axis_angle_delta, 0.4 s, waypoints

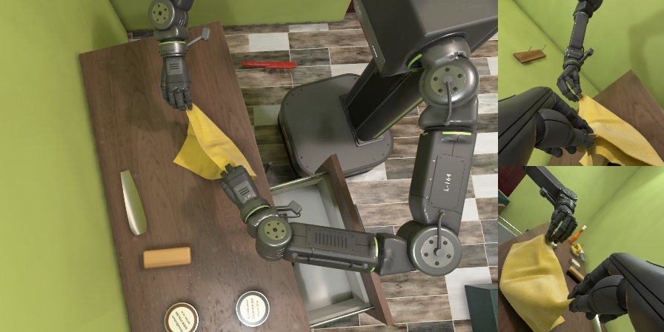R 576 36 916, 8 47 -88, 15 87 48, 0, tips 12 37 105, 19 43 106, 3 41 106, -11 39 102, -24 39 92. L 506 227 912, 13 -48 -87, -23 84 -50, 0, tips 12 -35 106, 17 -44 106, 3 -43 107, -11 -38 103, -24 -39 92. Camera 528 391 1719, -7 -21 -98, -96 27 1

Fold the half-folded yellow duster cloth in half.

right position: 0.3 0.5 -0.2; thumb: 0.3 2.0 -0.7; index: -0.3 -1.1 -0.5; middle: 0.1 -0.6 -0.3; ring: 0.0 0.0 0.0; little: 0.0 0.0 0.0
left position: 0.0 0.0 0.0; gripper: 0.1; thumb: 0.2 -2.1 -0.8; index: -0.1 1.3 -0.5; middle: 0.1 0.7 -0.4; ring: 0.0 0.0 0.0; little: 0.0 0.0 0.0
